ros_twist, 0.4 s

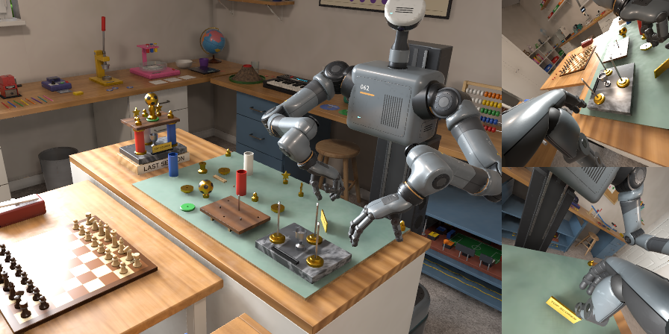R 438 37 121, -7 5 -100, -77 63 8, 24, tips 16 26 123, 25 67 125, 6 67 124, -13 40 67. L 576 309 156, 0 -1 -100, -70 71 0, 96, tips 17 13 122, 29 -106 123, 6 -107 125, -18 -107 121. Base. Camera 1521 832 799, -63 -66 -40, -73 68 2

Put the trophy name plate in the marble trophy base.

right_twist: {linear: {x: 0.000, y: 0.000, z: 0.041}, angular: {x: 0.00, y: 0.00, z: 0.00}}
right_gripper: {position: 0.024}
right_thumb: {thumb_x: 0.000, thumb_y: 0.000, thumb_z: 0.000}
right_index: {index_x: 0.000, index_y: 0.000, index_z: 0.000}
right_middle: {middle_x: 0.000, middle_y: 0.000, middle_z: 0.000}
right_ring: {ring_x: 0.000, ring_y: 0.000, ring_z: 0.000}
left_twist: {linear: {x: 0.000, y: -0.002, z: 0.038}, angular: {x: 0.00, y: 0.00, z: 0.00}}
left_gripper: {position: 0.096}
left_thumb: {thumb_x: 0.000, thumb_y: 0.000, thumb_z: 0.000}
left_index: {index_x: 0.000, index_y: 0.000, index_z: 0.000}
left_middle: {middle_x: 0.000, middle_y: 0.000, middle_z: 0.000}
left_ring: {ring_x: 0.000, ring_y: 0.000, ring_z: 0.000}
cmd_vel: {linear: {x: 0.000, y: 0.000}, angular: {z: 0.000}}
